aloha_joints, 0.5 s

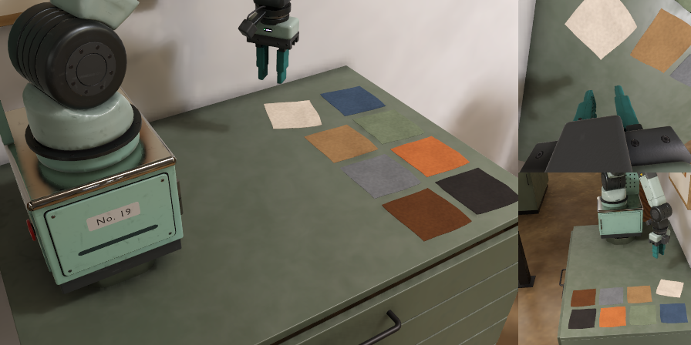R joints -15 41 11 108 -13 33 -2, 429 158 153, -1 0 -100, 60 -80 0, 31. Camera -118 -753 711, 39 69 -61, 87 -50 -1
[-0.263, 0.721, 0.197, 1.877, -0.236, 0.570, -0.027, 0.33]

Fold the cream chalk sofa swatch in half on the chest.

[-0.294, 0.998, 0.273, 1.615, -0.421, 0.584, -0.347, 0.33]
